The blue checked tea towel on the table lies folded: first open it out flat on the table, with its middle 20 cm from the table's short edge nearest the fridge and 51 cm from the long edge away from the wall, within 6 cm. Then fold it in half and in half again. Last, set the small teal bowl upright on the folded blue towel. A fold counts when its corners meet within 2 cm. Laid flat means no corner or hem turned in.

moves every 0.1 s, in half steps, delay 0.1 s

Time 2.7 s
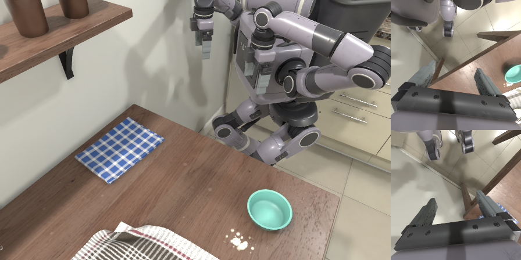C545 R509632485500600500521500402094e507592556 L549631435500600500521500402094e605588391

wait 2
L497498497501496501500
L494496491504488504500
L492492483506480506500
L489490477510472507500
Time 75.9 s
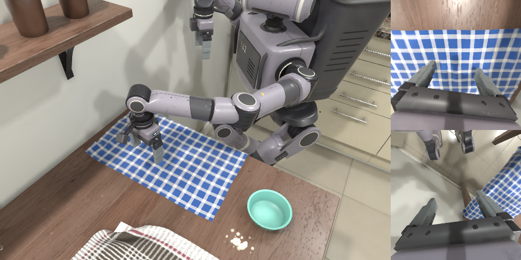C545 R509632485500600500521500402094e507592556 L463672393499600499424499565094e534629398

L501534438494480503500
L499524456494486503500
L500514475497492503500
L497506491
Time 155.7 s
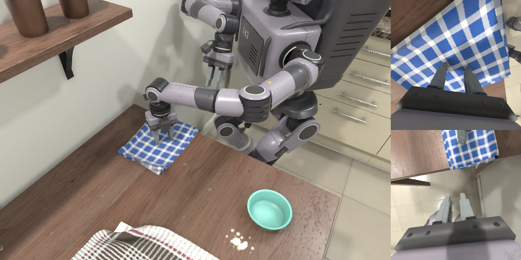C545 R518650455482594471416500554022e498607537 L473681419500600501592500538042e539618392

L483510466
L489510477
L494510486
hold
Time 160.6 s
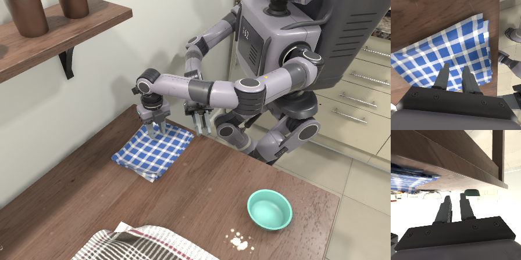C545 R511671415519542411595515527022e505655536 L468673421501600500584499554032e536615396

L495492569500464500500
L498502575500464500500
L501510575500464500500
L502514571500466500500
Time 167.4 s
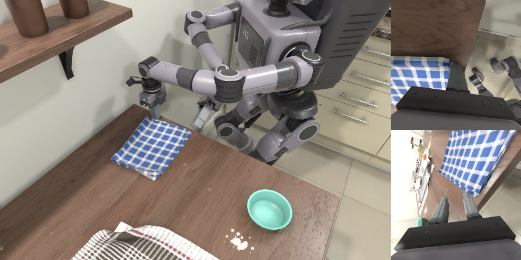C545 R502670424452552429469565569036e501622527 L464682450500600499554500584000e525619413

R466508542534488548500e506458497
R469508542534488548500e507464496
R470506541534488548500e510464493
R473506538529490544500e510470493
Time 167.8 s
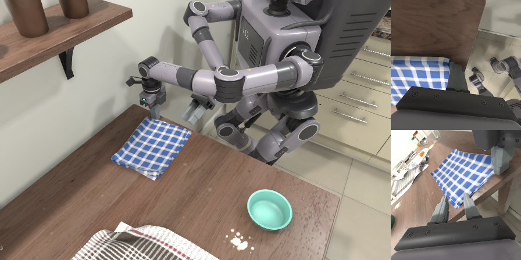C545 R495672433440549437444531577036e502613528 L464682450500600499554500584000e525619413

R479504527521494533500e504486499
R487504515511496517500e500500500
R494502506506498506500e497504503
R499500501501500501500
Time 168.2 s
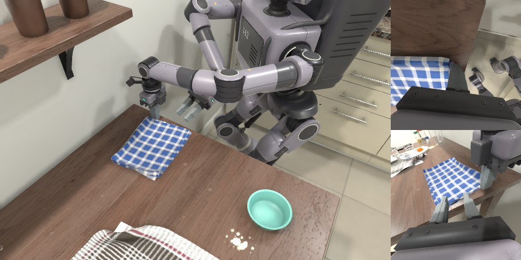C545 R491673439432542440435503576036e503609527 L464682450500600499554501584000e525618413

hold
R500502500
hold
R497504497
R497508494
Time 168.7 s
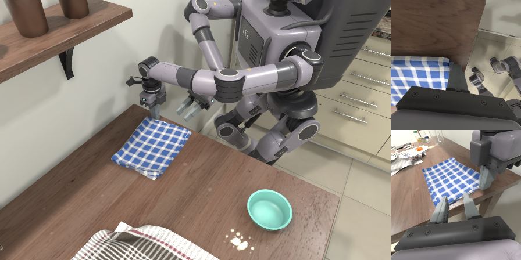C545 R491673439432542441435502576036e503610527 L464682450500600499554501584000e525618413

R496514490
R493516490
R494514491
R497512494e499516499
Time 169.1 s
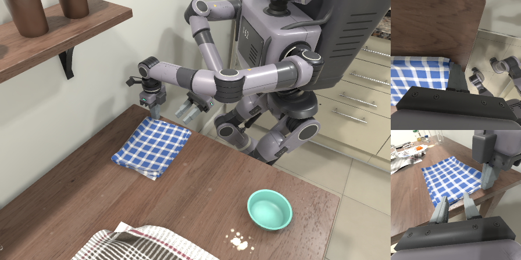C545 R490676438432542441435502576036e503612526 L464682450500600499554501584000e525618413

R499506496e496512504
hold
hold
hold
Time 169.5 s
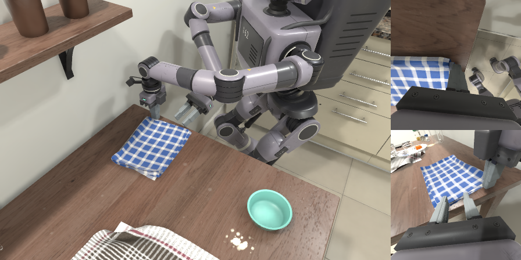C545 R489677437432542440435502576036e503614526 L464682450500600499554501584000e525618413

R500504500
R500508500
R500510500
R500508500
R500508500
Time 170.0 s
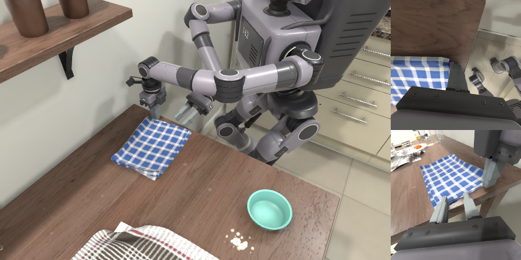C545 R489678437432542440435502576036e503615526 L464682450500600499554501584000e525618413

R500510500e497512503
R500510500501500501500e494522506
R499512501e494526506
R500500500501500499500e503490497 L500502500
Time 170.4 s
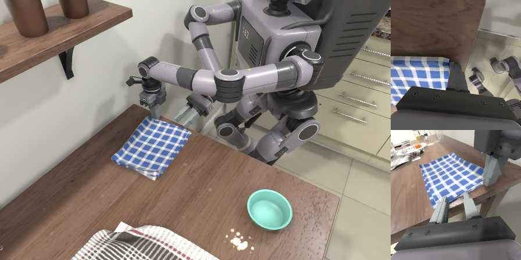C545 R489680437431542440435502576036e502618526 L464682450500600499554501584000e525618413

L500500500
hold
hold
hold
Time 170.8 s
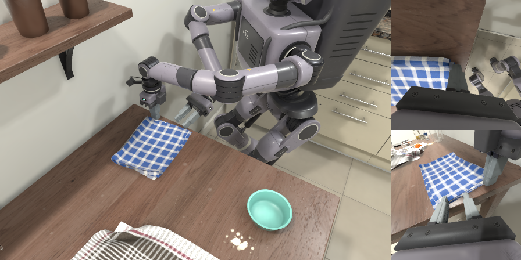C545 R489680437432542441435502576036e503617526 L464681450500600499554500584000e525618413

hold
R499502501 L500502500
hold
L500504500
R500504500
hold
R501504499
R503504497
R507504496 L500504500
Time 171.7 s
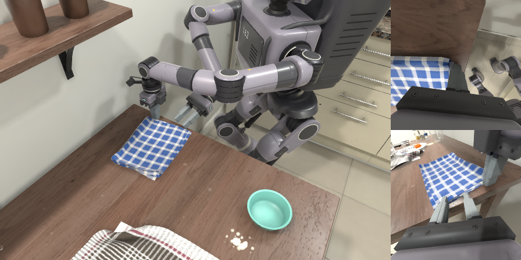C545 R489680437431542441435502576036e503617526 L464682450500600499554500584000e525618412

R510504493
R511504492
R511504492
R513504493
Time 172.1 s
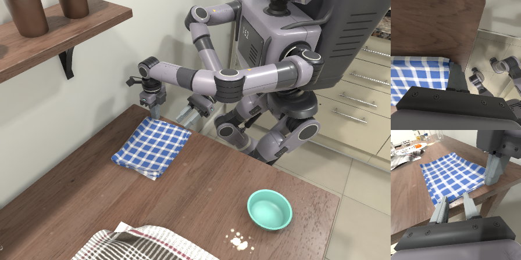C545 R490680436431542441435502576036e504618525 L464682450500600499554500584000e525618412

R513504493
hold
R507502496
hold
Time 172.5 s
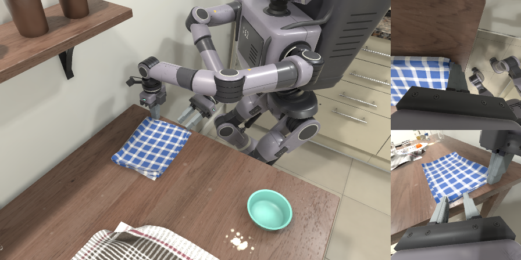C545 R492680435431542441436502576036e504618524 L464682450500600499554500584000e525618412

hold
hold
R500498500
R501494499
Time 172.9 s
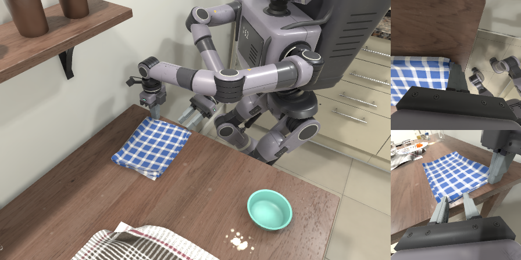C545 R493680435431542441435502576036e504618523 L464682450500600499554500584000e525618412

R497494497
R494498494
hold
hold
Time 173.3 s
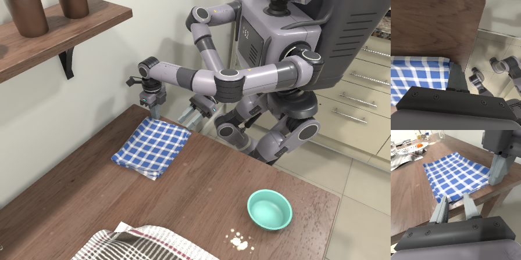C545 R492679434431542441435502576036e505618523 L464682450500600499554500584000e525618412

hold
R496500501
R491498503
R487498504
R486500506
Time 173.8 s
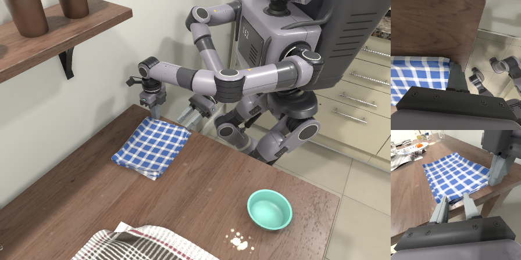C545 R491679434432542441435502576036e504618524 L464682450500600499554500584000e525618412

R486500506
R489500506
hold
R497502500
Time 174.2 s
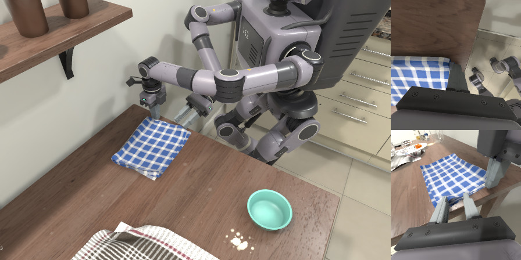C545 R489679435432542441435502576036e503617525 L464682450500600499554500584000e525618412

hold
hold
R503500503
R504500504
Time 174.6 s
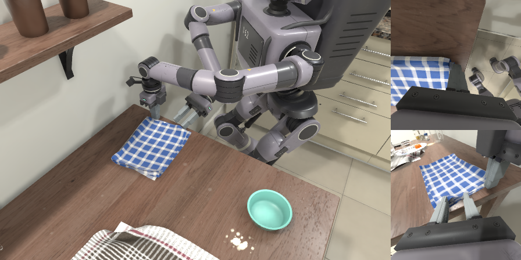C545 R488679435432542441435502576036e503617526 L464682450500600499554500584000e525618412

hold
R499500501
hold
hold
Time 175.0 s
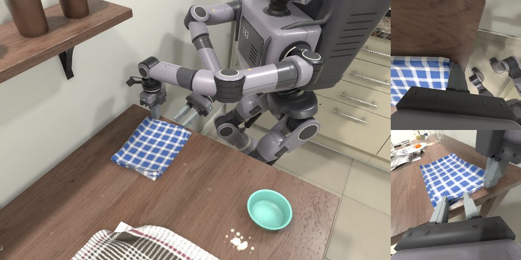C545 R489679436432542441435502576036e503617526 L464682450500600499554500584000e525618412

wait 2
R500502500
R501504501
R501506501
R500506500
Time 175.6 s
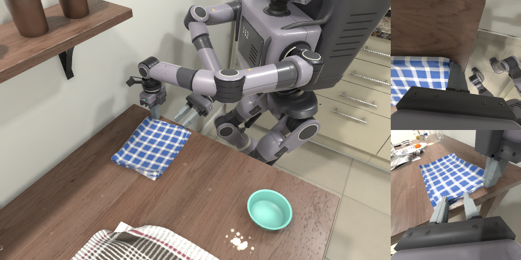C545 R489679436432542441435502576036e503617526 L464682450500600499554500584000e525618412

R499506499
R500506500
R500500500 L500500500
hold
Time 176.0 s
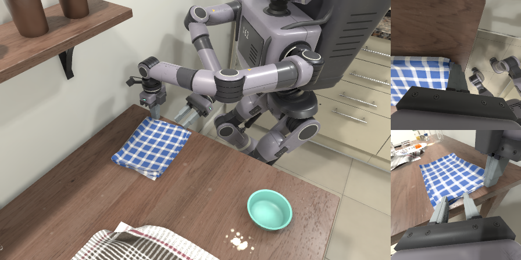C545 R489679436431542440435502576036e503618526 L464682450500600499554500584000e525618412

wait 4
R500502500 L500502500
hold
L500504500
R500504500
hold
R501504499
R506504497 L500504500
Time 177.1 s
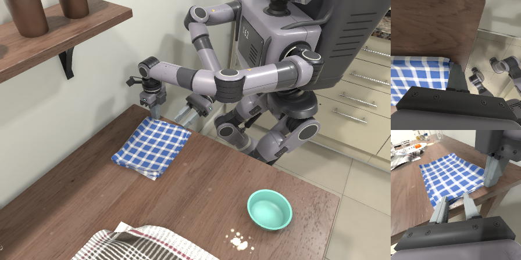C545 R489679436431542441435502576036e503618526 L464682450500600499554500584000e525618412

R509504494
R510504493
R513504493
R514504492
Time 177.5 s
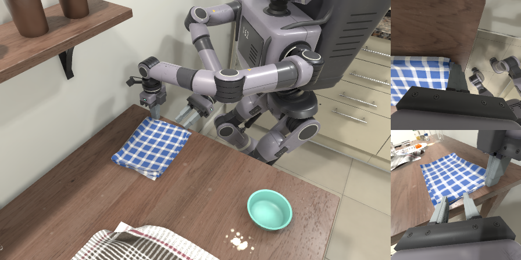C545 R490679435431542441435502576036e503618525 L464682450500600499554500584000e525618412

R514504492
R511504492
R510504493
hold
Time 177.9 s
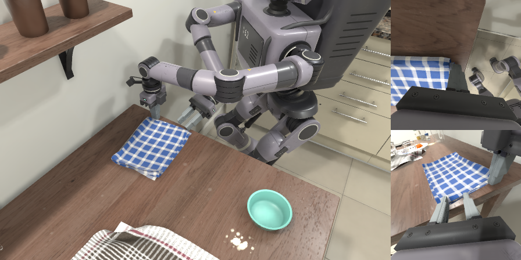C545 R492680434431542441436502576036e504619523 L464682450500600499554500584000e525618412

hold
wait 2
L500494500
L497488500
L490486504
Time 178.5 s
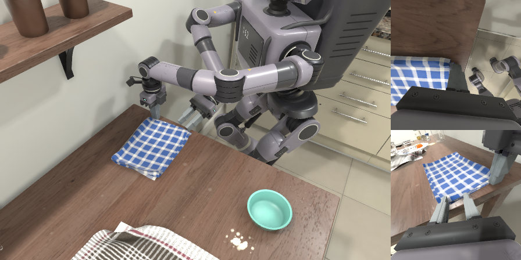C545 R492680434431542441436502576036e505619523 L464681450500600499554500584000e525618412

L484488510
L483492511
L484498510
L490502507
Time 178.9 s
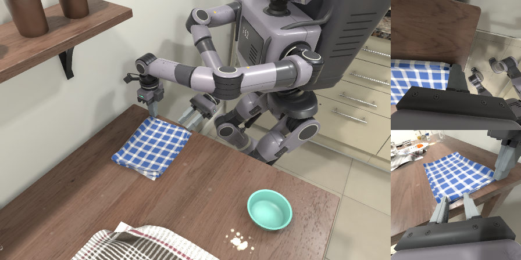C545 R493680433431542441435502576036e505619523 L462679452500600500554500584000e523618416

hold
hold
hold
L500502500
L500504500
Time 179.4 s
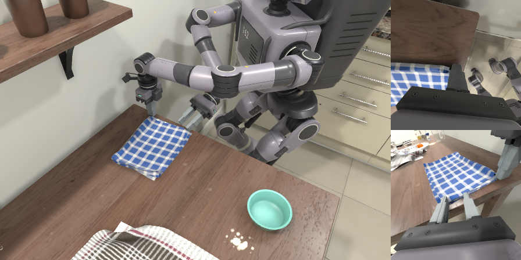C545 R493680433431542441435502576036e505619523 L460679453500600500554500584000e523618417

L500508500
L500508500
L500508500
L500506500
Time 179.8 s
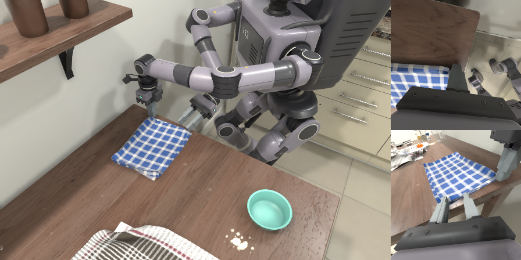C545 R493680433431542441435502576036e505619523 L460681453500600500554500584000e523619417

L500508500
L500508500
hold
R500500500500500500500 L500500500
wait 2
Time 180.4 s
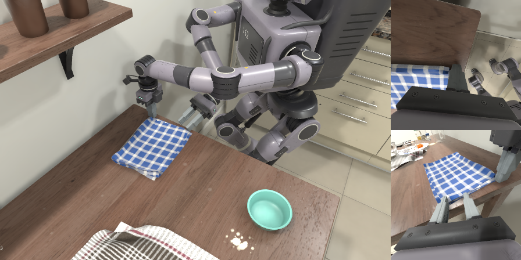C545 R493679433431542441435502576036e505619523 L460682453500600499554500584000e522619417

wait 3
L500502500
R500502500
hold
R501504499 L500504500
R503504497
R507502496
R511504492
R516504490
R500500500500500500500 L500500500
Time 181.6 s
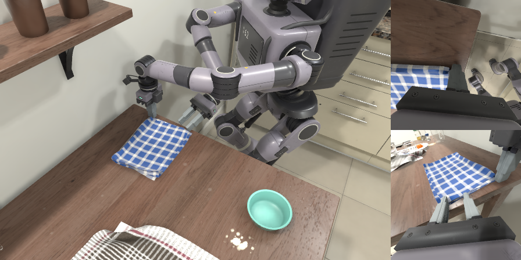C545 R493679433431541441436502577036e505620523 L460682453500600499554500584000e522619417

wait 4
L500502500
L500504500
hold
L500504500
hold
L499504501
L496504501
L491504503
L490504504
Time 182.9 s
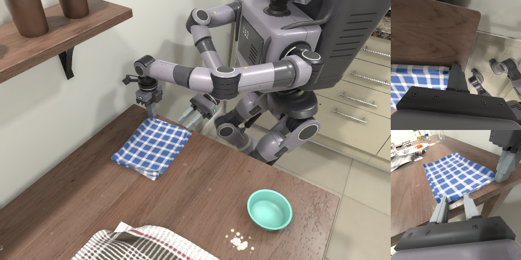C545 R493679434431541441436502577036e505620523 L460682453500600499554500584000e522619418

L490504504
L490504504
L493504504
hold
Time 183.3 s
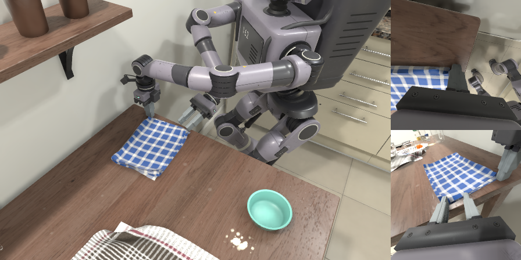C545 R492679434431541441436502577036e505620523 L458682453500600499554500584000e521620420

hold
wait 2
R501500501
R503496506
R504490518504498496500
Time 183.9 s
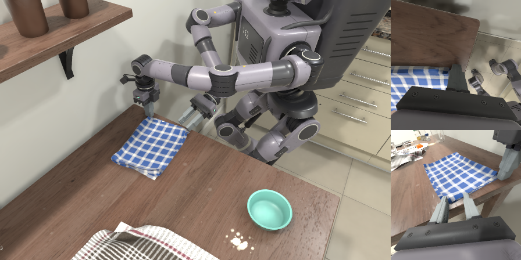C545 R493679434431542441436502577036e505619523 L458682454500600499554501584000e521620421

R507486527509498492500
R514484531514496486500
R519482534520494480500
R521480538521494476500
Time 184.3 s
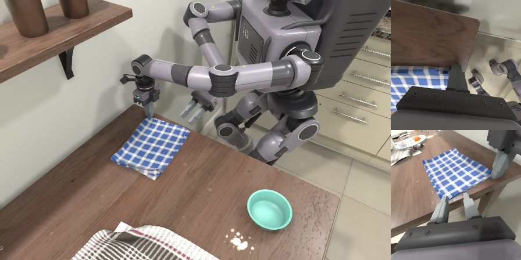C545 R495676440436551443434501575036e502615528 L458682454500600499554501584000e521620421

R521480536521494476500
R515486524516496485500
R508492511509498492500e501480507
R504498504504498496500
